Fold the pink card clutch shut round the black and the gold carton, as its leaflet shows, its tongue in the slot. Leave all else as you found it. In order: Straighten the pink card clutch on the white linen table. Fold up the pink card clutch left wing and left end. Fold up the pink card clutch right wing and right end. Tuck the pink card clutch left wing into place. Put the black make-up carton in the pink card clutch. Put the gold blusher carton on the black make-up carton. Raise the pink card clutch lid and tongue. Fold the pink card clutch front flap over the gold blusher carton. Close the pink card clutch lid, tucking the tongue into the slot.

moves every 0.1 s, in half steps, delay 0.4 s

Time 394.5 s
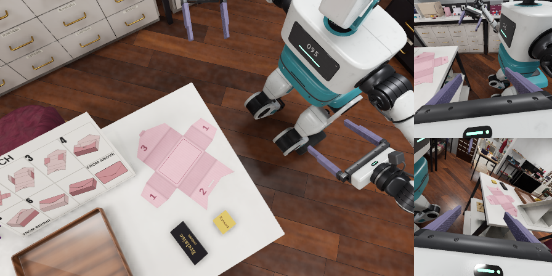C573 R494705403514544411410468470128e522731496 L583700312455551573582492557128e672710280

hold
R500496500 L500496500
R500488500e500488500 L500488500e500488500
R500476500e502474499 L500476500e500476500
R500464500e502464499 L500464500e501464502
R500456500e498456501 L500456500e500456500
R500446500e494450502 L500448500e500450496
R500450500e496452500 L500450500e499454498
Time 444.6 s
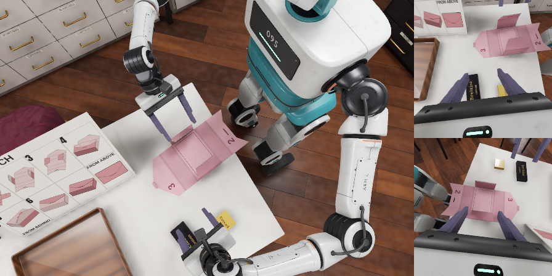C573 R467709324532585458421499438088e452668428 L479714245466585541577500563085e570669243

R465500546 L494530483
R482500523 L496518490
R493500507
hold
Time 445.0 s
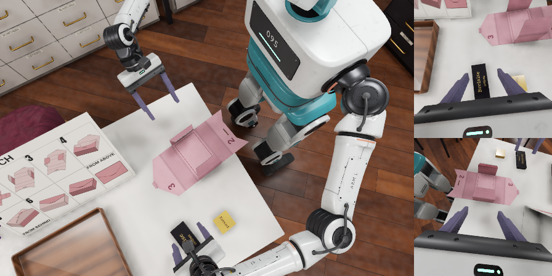C573 R454709342533584457421500439088e454667442 L476725237471588536577499564085e563671245

hold
hold
hold
hold
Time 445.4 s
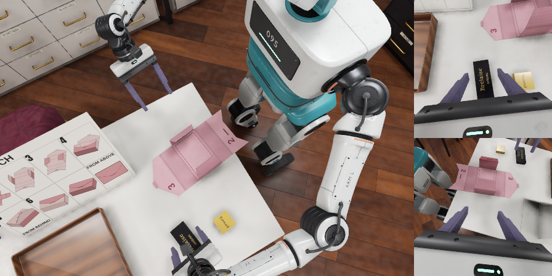C573 R450709346533584457421500439088e455667444 L475729235471589535577500564085e562671245

L498514497499498498492
L498530494
L500536496
L499530498
L500520500
L500510500498500501492
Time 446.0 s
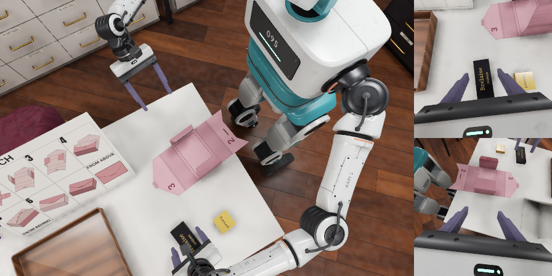C573 R450709346533584457421500439088e455667444 L475731235471589535577500564085e561671246

hold
L500500500500500500492
L500500500
L500500500500500500492
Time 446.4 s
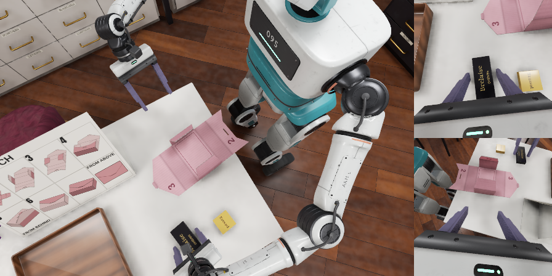C573 R450709346533584457421500439088e455667444 L475736234471589535577500564070e561674247

hold
L500500500500500500492
hold
L500496500500500500492
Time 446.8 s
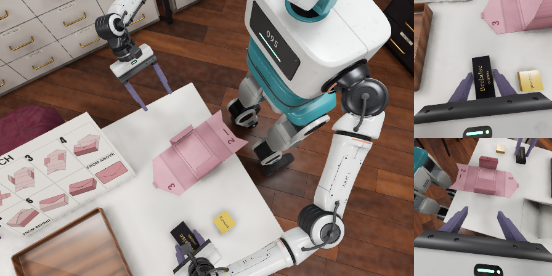C573 R450709346533584457421500439088e455667444 L475736234471589535577500564055e561674247

L500480500
L500456500
L499432506
L496416512
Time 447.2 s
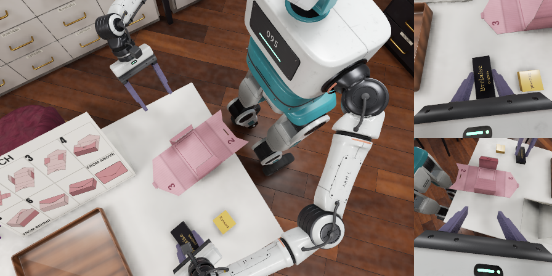C573 R450709346533584457421500439088e455667444 L475736234471589534577500564054e561674247

L494418520
L493434526
L496464519
hold
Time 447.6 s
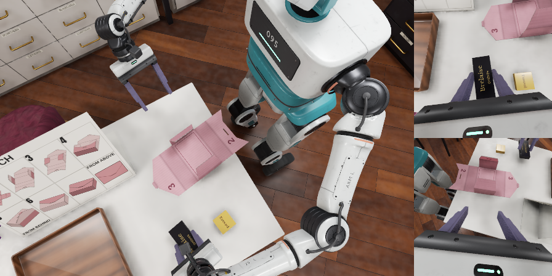C573 R450709346533584457421500439088e455667444 L474723236471589534576500564054e562669245

L500500500
hold
L498498504
L492492521
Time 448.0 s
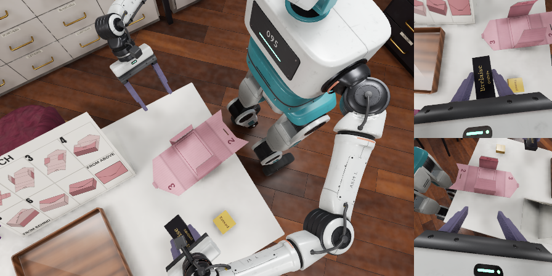C573 R450709346533584457421500439088e455667444 L474714239471589534577500564054e562666244

L487486544
L482486566500502500500
L478488582
L475494591
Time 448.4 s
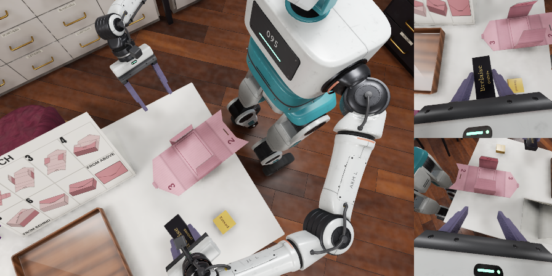C573 R450709346533584457421500439088e454667444 L473713241471589535577500564054e562666244

L473498595503502501500
L473500595
L474504594500504500500
L474516590
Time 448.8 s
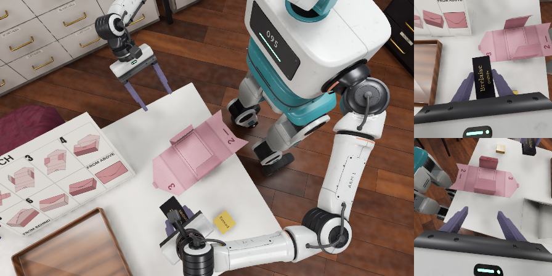C573 R450709346533584457421500439088e454667444 L468711258471589534577500564054e560668245

L477534583
L482558568503502501500
L485574552
L489576535
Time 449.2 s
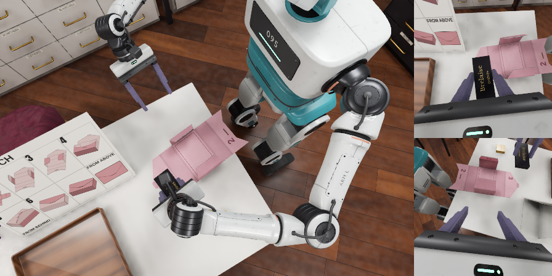C573 R450709346533584457421500439088e455667444 L463712278472589535578500562054e554670248

L492564524
L497538514
hold
hold
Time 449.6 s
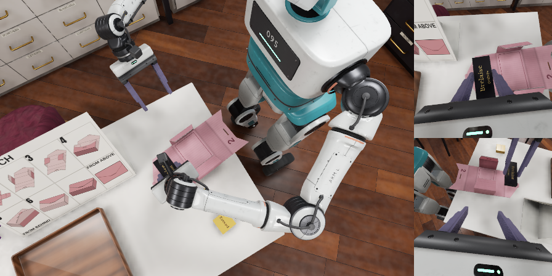C573 R450709346533584457421500439088e455667444 L459727291472589536579499561054e551677252

hold
hold
hold
hold
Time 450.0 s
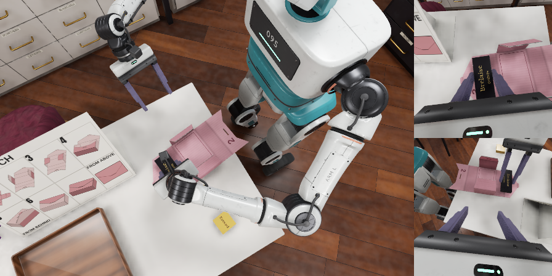C573 R450709346533584457421500439088e454667444 L459732292472589536579500561054e551680253

L519500514
L538502530
L554504544
L563506550
L565506551
L560506547
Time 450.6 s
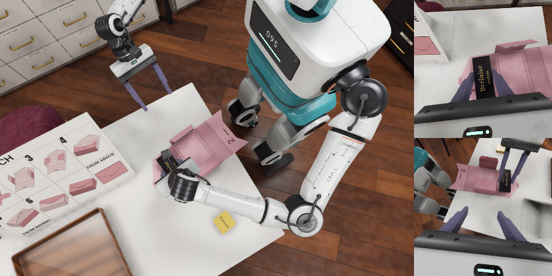C573 R450709346533584457421500439088e455667444 L462732294472589536579500562054e552680253

L545508538
L527512523500502500528
L514508510
L505502504
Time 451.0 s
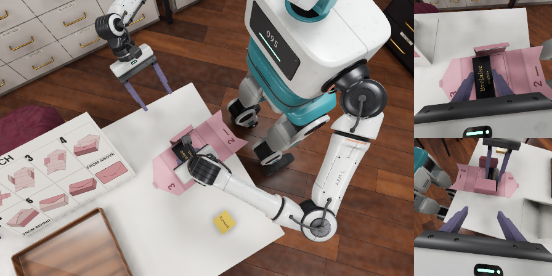C573 R450709346533584457421500439088e455667444 L476733306472589536579500562054e563682250

hold
hold
hold
L501496497
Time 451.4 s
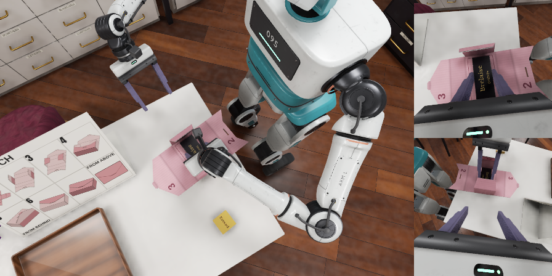C573 R450709346533584457421500439088e455667444 L480735309472589536579501561054e565683249

L503476493
L507450489
L512426485
L516412480499500498504
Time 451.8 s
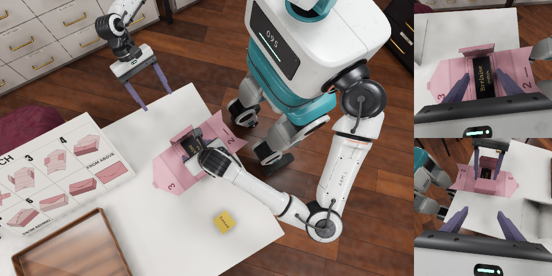C573 R450709346533584457421500439088e455667444 L480735309472589536579500561082e565683249

L521412466
L526424448
L532454428
L537480413
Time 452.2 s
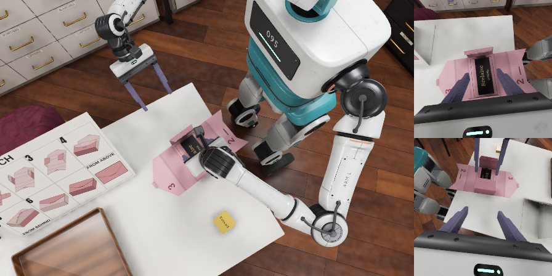C573 R450709346533584457421500439088e455667444 L483720306472589536579501561082e566677246

L539500404502500499500
L538508403
L536510404
L537512406
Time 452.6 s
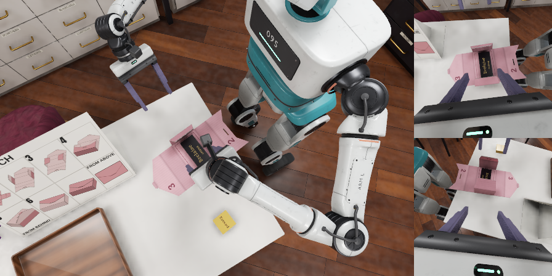C573 R450709346533584457421500439088e455667444 L489708291472589536579500561086e576670242

L537524408
L534540412
L530558427
L523568443
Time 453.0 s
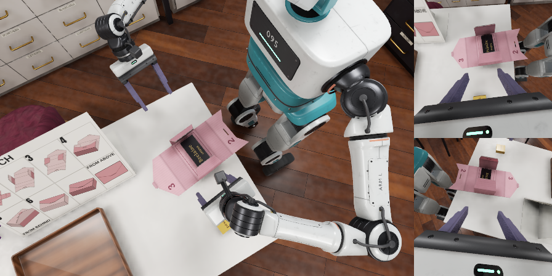C573 R450709346533584457421500439088e455667444 L498710270472589536579500561086e590666241

L515562460
L511548472
L506526487
L502508496
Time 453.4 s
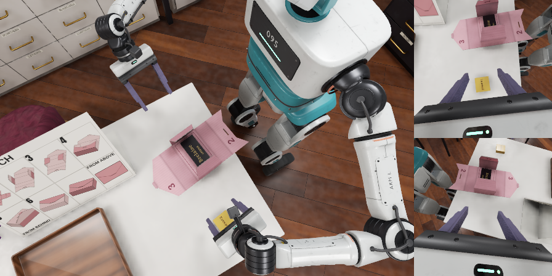C573 R450709346533584457421500439088e455667444 L504722253472589537579500561086e597666241

hold
L500500500
hold
hold
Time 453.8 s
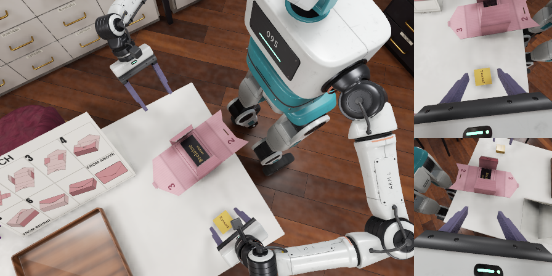C573 R450709346533584457421500439088e454667444 L505728250472589536579500561086e598667242

hold
L498516497500500500492
L497532495500498500500
L498536497
L499530498
L500520500500500500492
L500510500
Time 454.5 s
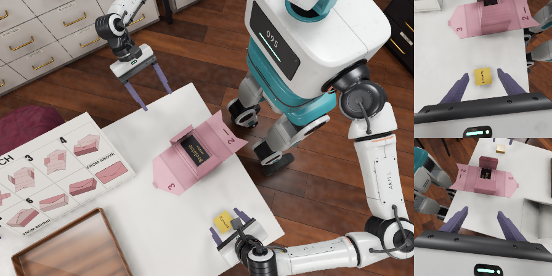C573 R450709346533584457421500439088e455667444 L505729249472589536579500561086e597667242

L500504500498500501492
hold
L500500500500500500492
hold
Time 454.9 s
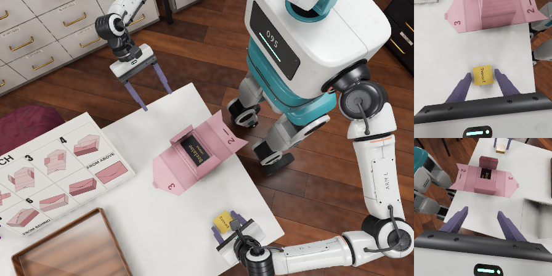C573 R450709346533584457421500439088e455667444 L505736249472589536578500562069e597670242

L500498500500500500492
hold
L500500500500500500492
L500496500
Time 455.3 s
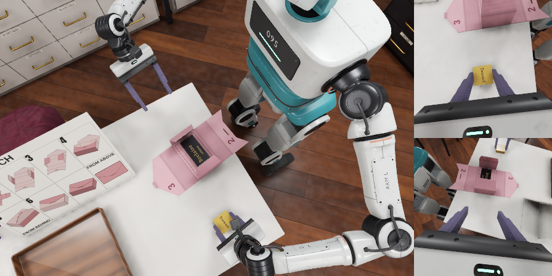C573 R450709346533584457421500439088e455667444 L505737249472589536578500562055e597670242

L500480500
L498458501
L496432505
L491416508
L485420514
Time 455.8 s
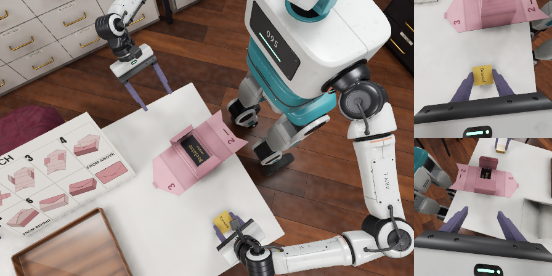C573 R450709346533584457421500439088e455667444 L505736249472589536579500562055e597669242

L483436518e480486494
L487464513
hold
hold
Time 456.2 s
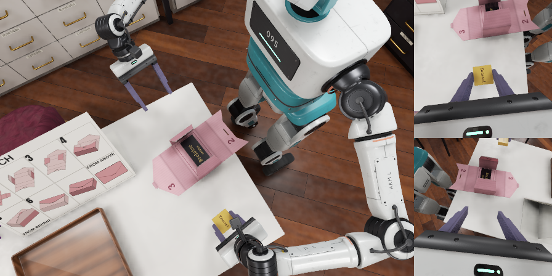C573 R450709346533584457421500439088e455667444 L504723250472589535578500562055e597666241

hold
L485492514
L467486530
L449486546
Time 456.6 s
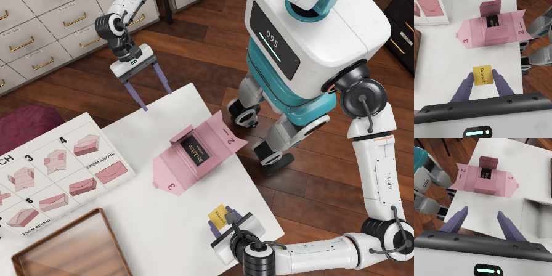C573 R450709346533584457421500439088e454667444 L501714252472589536579500562055e594664241

L436488557
L431494563
L430496565
L430498565
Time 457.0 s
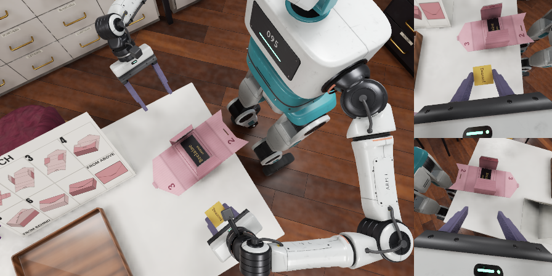C573 R450709346533584457421500439088e455667444 L498712256472589536578500562055e591665240

L429502564
L429510564
L432522562
L441542553
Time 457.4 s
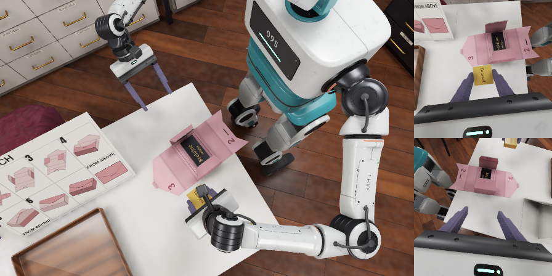C573 R450709346533584457421500439088e455667444 L484711269472589536579500562055e575669242

L452562544501502502500
L465570531
L477562519
L490538511
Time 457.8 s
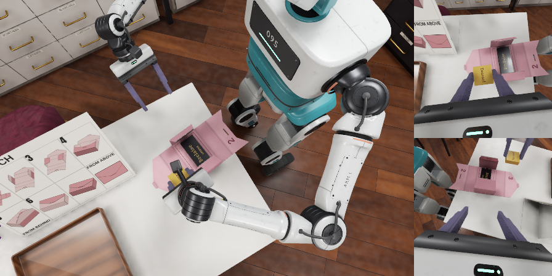C573 R450709346533584457421500439088e455667444 L467714285472589536579500562055e556673248

hold
hold
hold
hold
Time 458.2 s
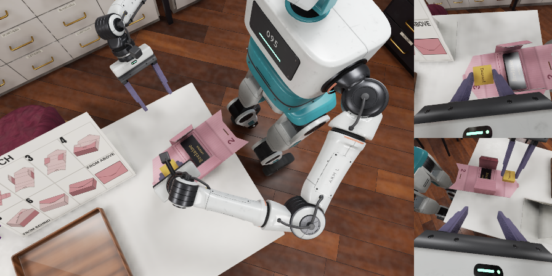C573 R450709346533584457421500439088e455667444 L460728291473589536579499561055e552678252

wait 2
L519502514500500500490
L538504530
L554506541
L564506549
